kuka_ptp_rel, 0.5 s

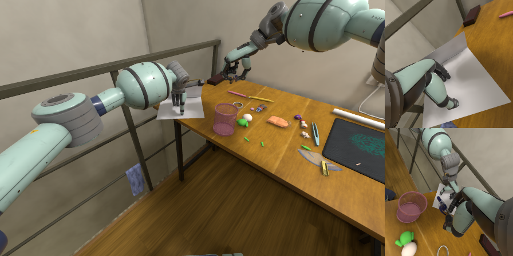R joints 116 24 -125 46 -24 71 112, 684 -179 900, 5 -1 -100, 22 98 1, 1, tips 18 34 107, 19 56 108, 6 44 67, -10 42 60. L joints 88 6 -85 53 53 -71 59, 742 22 754, 0 1 -100, -99 -13 -1, 60, tips 15 -9 124, 21 -84 125, 4 -85 125, -12 -85 122. Torso joints 166. Camera 131 -3 1124, 78 -3 -63, -4 -100 0

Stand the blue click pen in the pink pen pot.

R: PTP_REL {A1 0.28, A2 0.52, A3 1.16, A4 1.67, A5 5.39, A6 11.42, A7 11.50}
R: GRIP(0.0)
R: SET_index({index_x -0.7, index_y 0.2, index_z -0.1})
R: SET_middle({middle_x 0.0, middle_y 0.1, middle_z -1.1})
R: SET_ring({ring_x 0.0, ring_y 0.0, ring_z -2.2})
L: SET_middle({middle_x -0.8, middle_y 0.8, middle_z 0.7})
